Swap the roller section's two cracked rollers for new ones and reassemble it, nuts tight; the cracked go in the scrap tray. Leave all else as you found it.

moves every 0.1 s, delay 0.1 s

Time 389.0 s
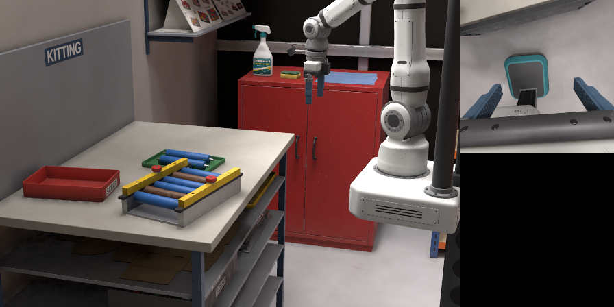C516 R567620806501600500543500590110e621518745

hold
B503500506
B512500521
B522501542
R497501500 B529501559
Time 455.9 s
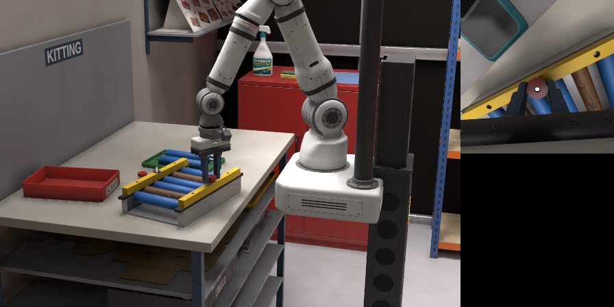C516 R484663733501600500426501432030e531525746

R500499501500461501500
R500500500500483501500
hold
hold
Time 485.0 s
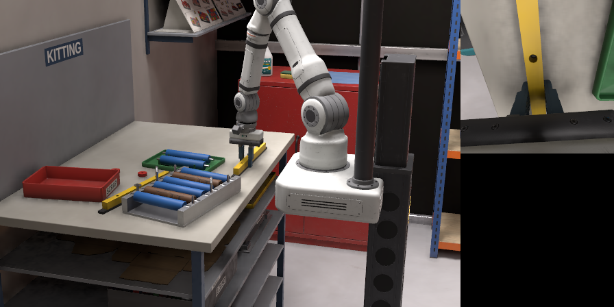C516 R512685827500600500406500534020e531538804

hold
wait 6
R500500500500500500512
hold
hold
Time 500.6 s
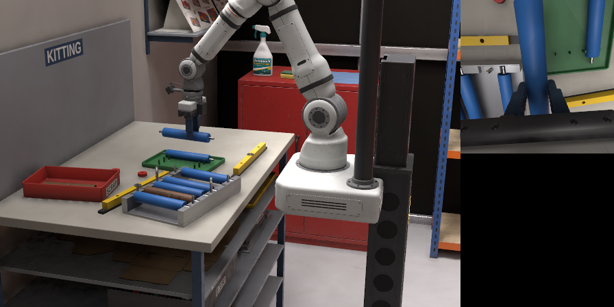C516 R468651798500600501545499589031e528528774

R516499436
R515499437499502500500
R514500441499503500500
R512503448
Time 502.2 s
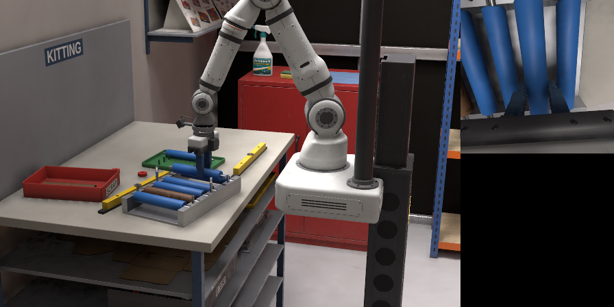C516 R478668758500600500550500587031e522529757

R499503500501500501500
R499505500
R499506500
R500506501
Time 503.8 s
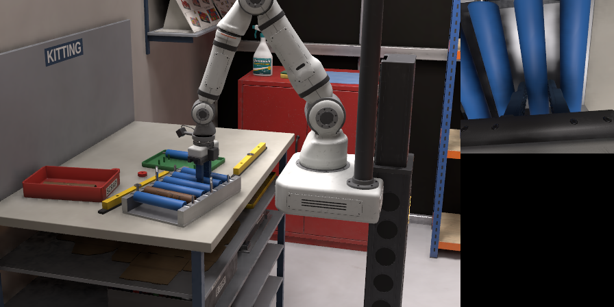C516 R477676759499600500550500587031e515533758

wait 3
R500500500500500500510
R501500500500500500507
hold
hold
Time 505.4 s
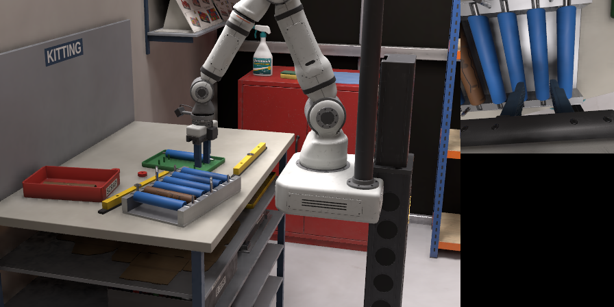C516 R476658756499600501550500587038e531525756

R474499451499500499500
R472500448
R474505452
R478511460
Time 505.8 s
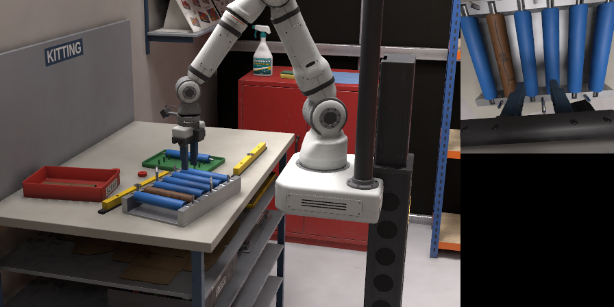C516 R466656738500600501550499587038e526527748

R485519473
R492523486
R497518495
R500509499
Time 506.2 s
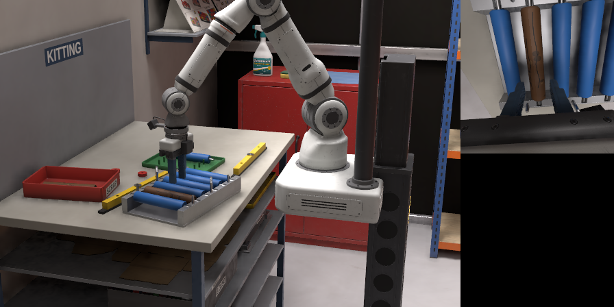C516 R460662726500600501550499587038e517532742

hold
hold
hold
R499508501
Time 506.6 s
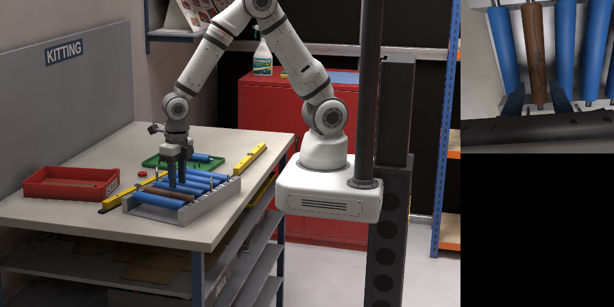C516 R460664726500600500550500587038e516533742

R499517502
R499522502
R500520501
R500517501
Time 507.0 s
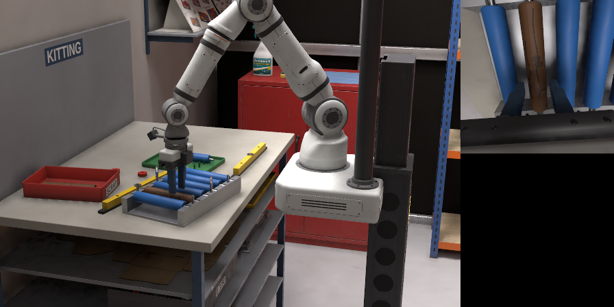C516 R459670726500600500550500587038e512536741

R500515500
R500510500
hold
hold
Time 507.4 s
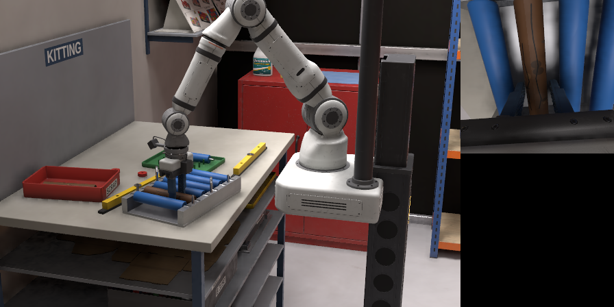C516 R459676726500600500550500587038e508539740

R500500500500500500480
hold
hold
hold
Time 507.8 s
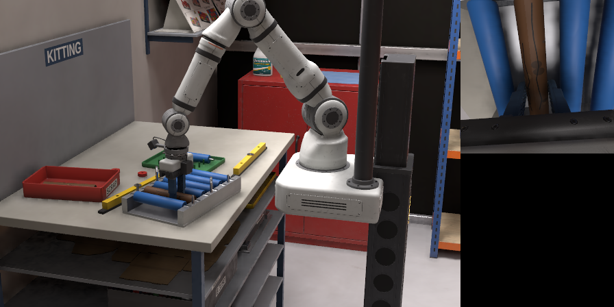C516 R459676726500600500550500587031e508539740

hold
hold
R500488500
R500476500
R500461500
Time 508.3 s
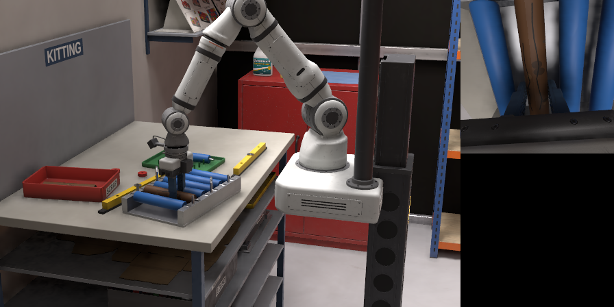C516 R459673726500600500550500587031e508539740

R500454501
R496453503
R491460507500499500500
R480474514500497500500
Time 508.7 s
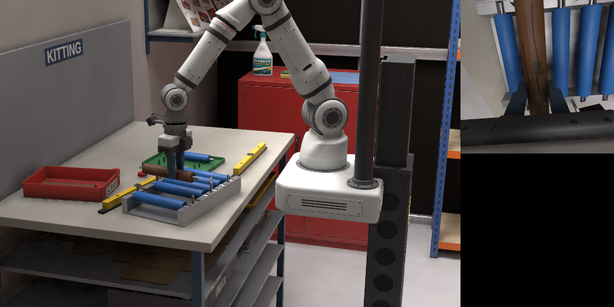C516 R458656727500600500550500587031e519531743

R468487522500494500500
R457496530500493500500
R451499535500493500500
R448499537501492501500
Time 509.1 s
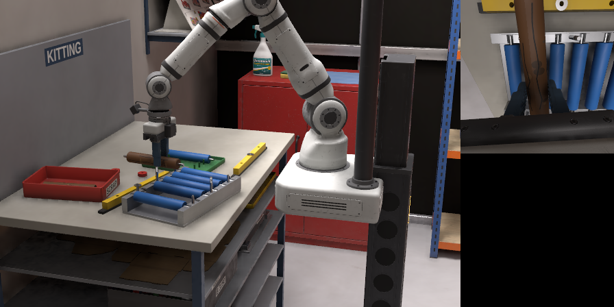C516 R445651736501600499543500590031e516532747

R448499538501492501500
R448500538501492501500
R447500538500492501500
R447500537500492501500
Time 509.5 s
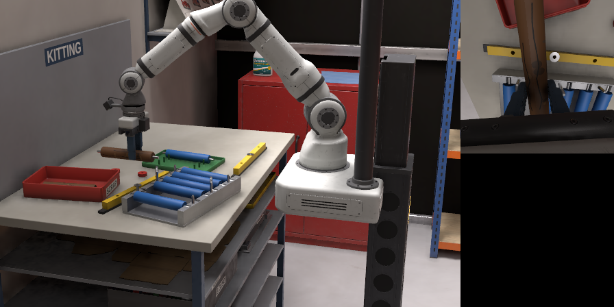C516 R424651752501600500533500594031e503541753

R448499537500492501500
R450500536501492501500
R453500534501493501500
R463500526500495501500
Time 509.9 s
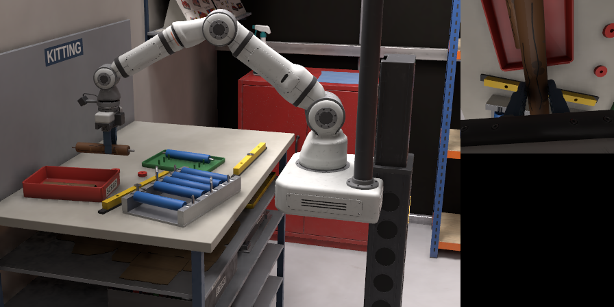C516 R405651765500600500524500597031e490555761

R475499518500496501500
R488498509
R496499503
hold
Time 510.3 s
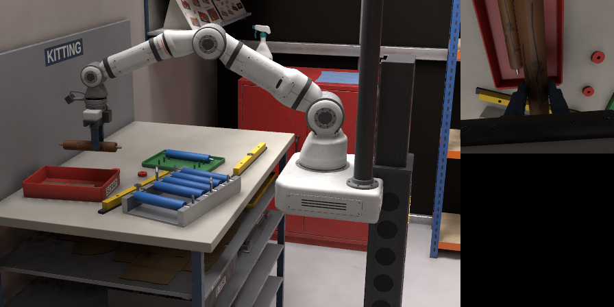C516 R394651773500600500518500598031e483566765

hold
hold
R492505501
R484513503
R475524506
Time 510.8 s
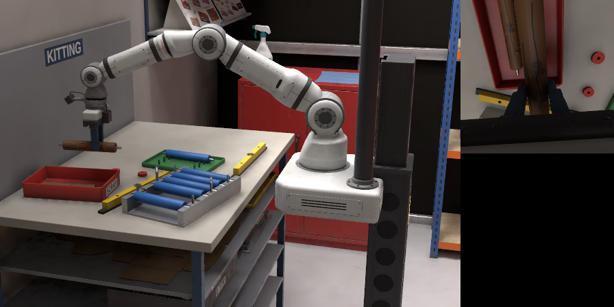C516 R393651773500600500518500598031e482567765

R472529508500501500500
R476534507
R484537504
R492538502
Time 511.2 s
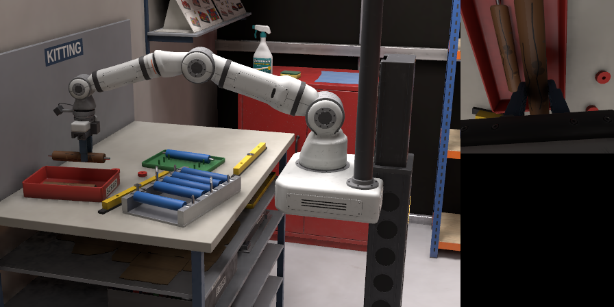C516 R383663776500600500519500598031e473586767

R497536501
R500530500
R501522500
R500513500
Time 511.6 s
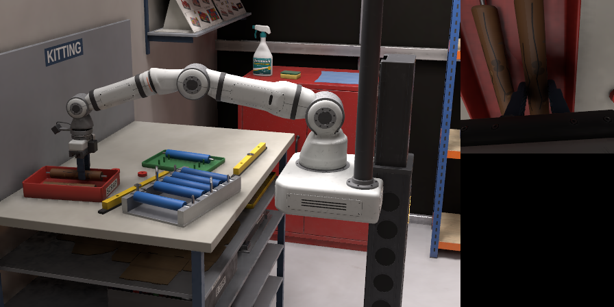C516 R381677776500600500519500598031e470597767

R500510500
hold
hold
R500500500
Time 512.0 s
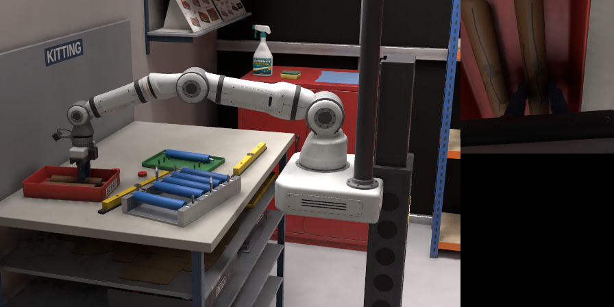C516 R381682776500600500519500598031e470599767

hold
hold
R500501500500500500510
R500501500500500500507
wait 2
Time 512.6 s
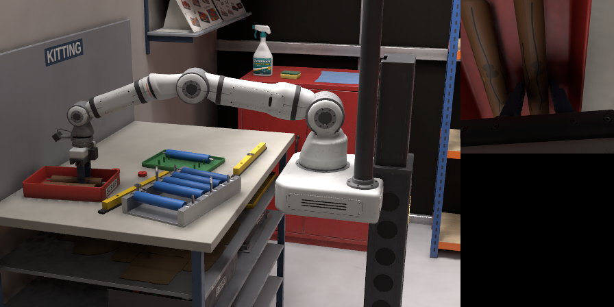C516 R381682776500600500519500598041e470599767

R501492500
R500480500
R500465500
R502454500
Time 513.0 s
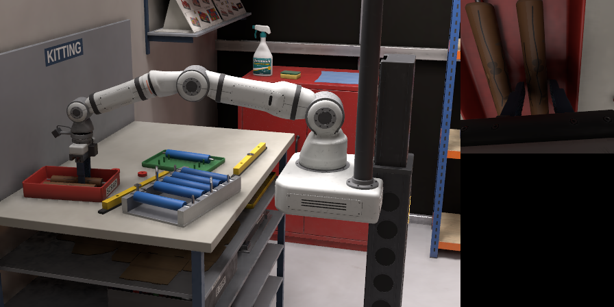C516 R381679776500600500519500598038e470597767

R507449505500500500510
R517452512
R530464523500502500500
R542479532500504500500
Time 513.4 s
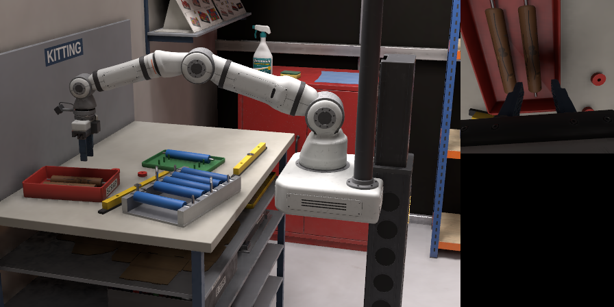C516 R385659779500600500519500598047e474584768

R551491538500505500500
R555497541500505499500
R556499542500505499500
R557500542500505499500
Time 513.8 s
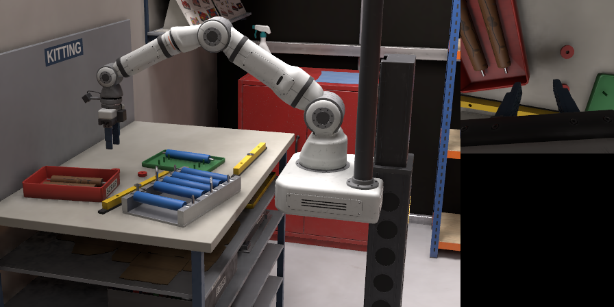C516 R405655794500600500525500597048e487562774

R557500542500505500500
R557499542501505500500
R556499542501505499500
R556499542500505499500
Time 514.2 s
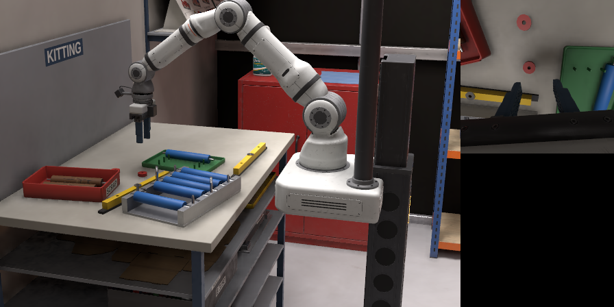C516 R428655811499600500532500595048e500549782

R556500542500505499500
R557500542500504500500
R555502541501504499500
R551505538501505499500
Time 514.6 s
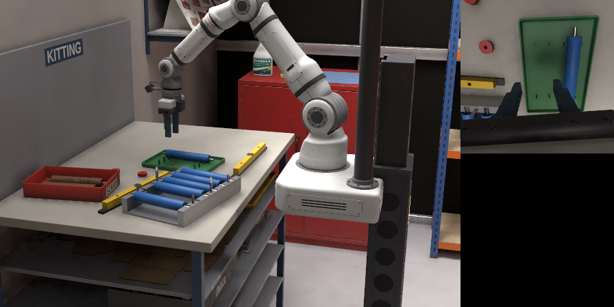C516 R451655827499600500538501593048e513541789

R542515532500505499500
R531529523
R519536514
R508535507
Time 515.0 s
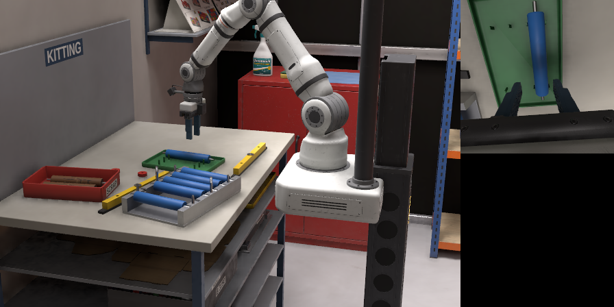C516 R465661838500600499542501591048e519540796

R503524502501500500500
R501512500
hold
hold
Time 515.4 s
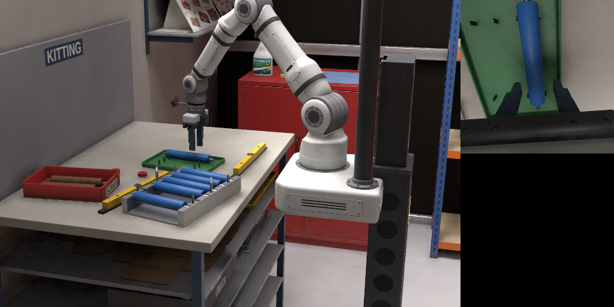C516 R468671840500600500542500591048e516545800

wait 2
R497506499
R494514499500499500500
R494519499
R497519500
